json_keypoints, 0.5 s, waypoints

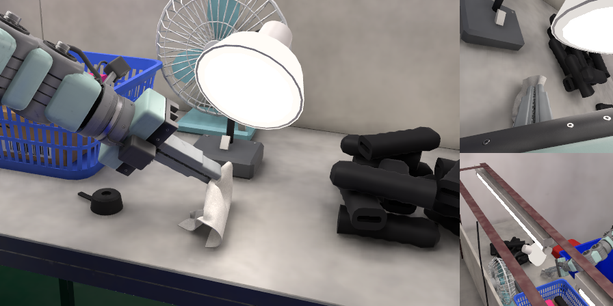R 646 -239 63, 48 -69 -55, -9 -66 75, 2. Camera 48 -402 355, 90 20 -39, 25 -97 6
{"arm": {"points": [588.5, -156.1, 128.5, 646.5, -231.4, 54.4, 644.6, -245.9, 71.0]}}

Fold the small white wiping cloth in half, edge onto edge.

{"arm": {"points": [589.2, -163.1, 130.7, 646.6, -235.2, 52.8, 644.3, -252.2, 70.9]}}
